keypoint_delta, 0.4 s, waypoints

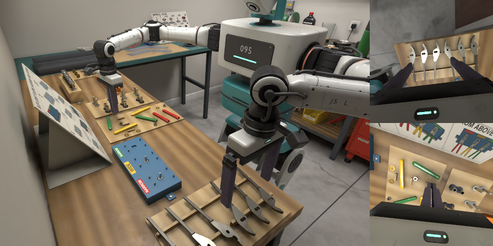R -302 471 866, 0 100 0, -69 0 73, 4. L 151 414 378, 1 100 0, -82 1 -58, 128. Base. Camera 521, 0 53 85, 100 -1 0

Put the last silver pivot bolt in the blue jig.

R530462443498499504504499497 L500500500499499499499501498 B500500500
